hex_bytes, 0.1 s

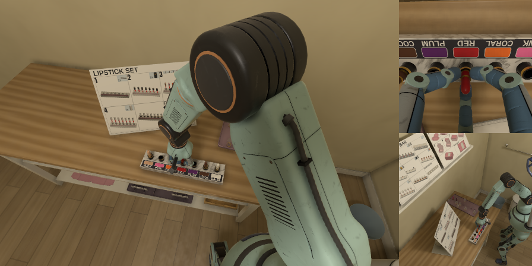R -68 683 328, 1 100 2, -74 0 67, 16, tips 0 -16 146, 13 8 146, -15 9 146. Base. Head -3 56. Camera 746, 0 83 56, 100 0 0

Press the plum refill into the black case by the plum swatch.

800800800800800800DE28007F1801800800800800800800800800800800800
